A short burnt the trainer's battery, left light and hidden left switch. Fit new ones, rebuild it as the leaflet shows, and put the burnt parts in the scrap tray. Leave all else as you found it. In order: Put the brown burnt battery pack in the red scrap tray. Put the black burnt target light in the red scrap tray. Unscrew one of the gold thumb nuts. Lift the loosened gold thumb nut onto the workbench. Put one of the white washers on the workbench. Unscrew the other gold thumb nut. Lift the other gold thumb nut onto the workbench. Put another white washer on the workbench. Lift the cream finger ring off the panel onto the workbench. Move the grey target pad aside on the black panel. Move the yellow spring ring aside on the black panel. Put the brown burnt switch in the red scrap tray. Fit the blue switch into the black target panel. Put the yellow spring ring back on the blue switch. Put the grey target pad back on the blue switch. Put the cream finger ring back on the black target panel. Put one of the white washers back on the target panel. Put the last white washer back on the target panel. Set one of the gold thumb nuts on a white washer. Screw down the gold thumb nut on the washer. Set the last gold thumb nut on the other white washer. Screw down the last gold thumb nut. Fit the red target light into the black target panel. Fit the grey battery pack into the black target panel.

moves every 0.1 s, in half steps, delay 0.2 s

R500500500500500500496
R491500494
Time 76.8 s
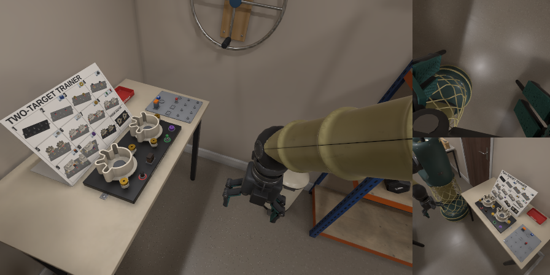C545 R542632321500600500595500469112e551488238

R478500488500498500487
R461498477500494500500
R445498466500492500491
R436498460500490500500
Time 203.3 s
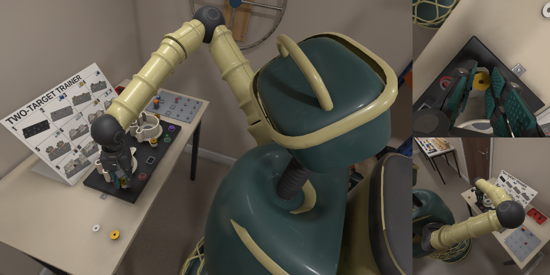C545 R444665358500600500403500477024e509564450

R498498498500402500500
R498498500498402500500e492542521
R498498500498402500500e492544521
R498498500500402500500e491542517
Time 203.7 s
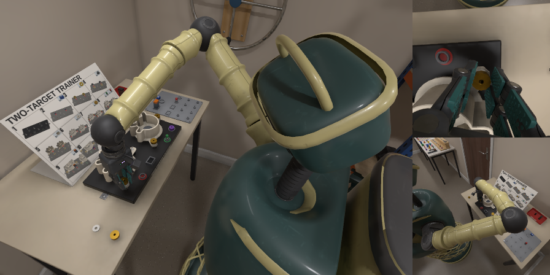C545 R444665358500600500445500416024e507573455

R498498498500402500500
R498500498500412500500e494532513
R498500498500426500500
R498500500500450500500
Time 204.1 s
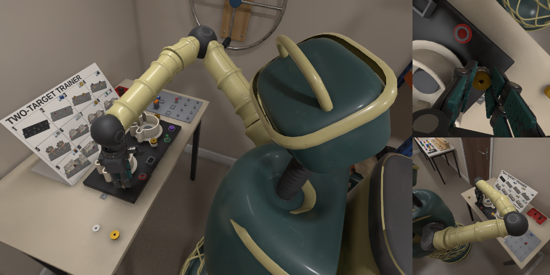C545 R444665358500600500516500401024e505582459

hold
R498500500500496500500
hold
hold
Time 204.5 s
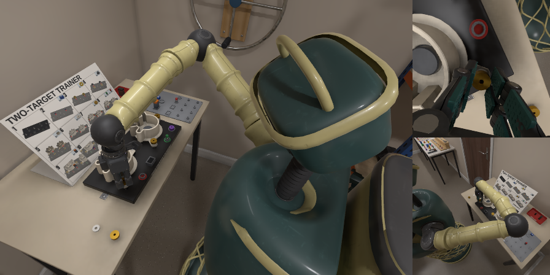C545 R444665358500600500545500411024e504586460

R498500500500502500515
R498500500500502500506
hold
hold
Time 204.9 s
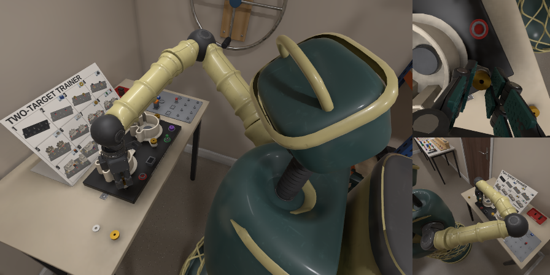C545 R444665359500600500545500411031e504586460

R502500498500508500500e500504502
R502502498500524500500
R500502498500538500500
R500500498500550500500e503484494
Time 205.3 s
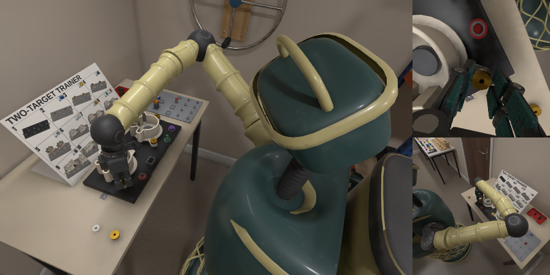C545 R444665358500600500540500409030e504586460

R500498498500566500500
R500498500500584500500e508468489
R500498500500594500500
R500500500500598500500e509464485
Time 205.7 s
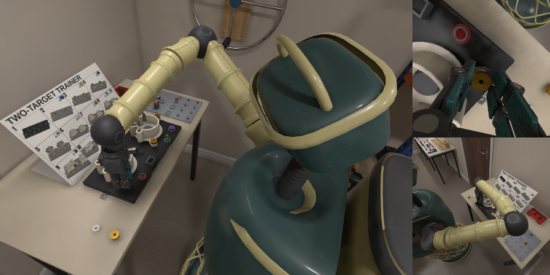C545 R444665358500600500496500400030e505582459

R500498500500598500500
R500498500500598500500e509460481
R500498498500598500500
R500500500500598500500e508458477
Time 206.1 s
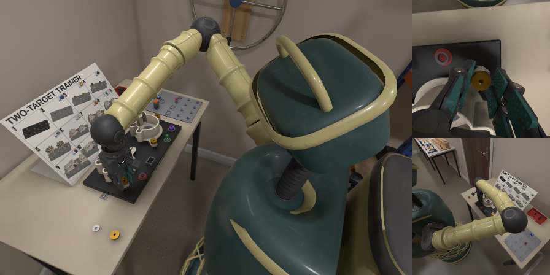C545 R444665359500600500429500429030e507574455

R500498500500598500500e508460477
R500500500500598500500
R500500498500598500500e510454467
R500498498500598500500
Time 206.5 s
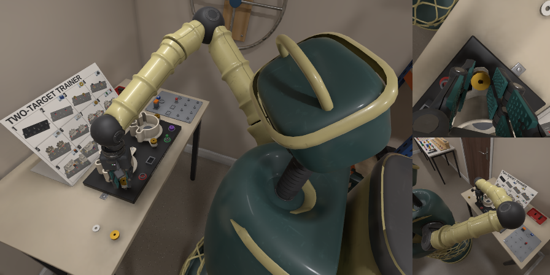C545 R444665359500600500400500498030e509564450

R500498500500598500500e511452461
R500498500500598500500
R500500500500598500500e510450455
R500498500500598500500
